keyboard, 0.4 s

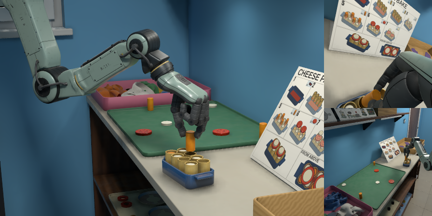R 68 376 1332, 0 100 1, 92 1 -40, 9, tips 19 35 148, 21 74 150, 8 53 76, -13 51 67. Base. Camera 501, 0 23 97, 100 2 0

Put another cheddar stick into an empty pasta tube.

> f3 w1 x9
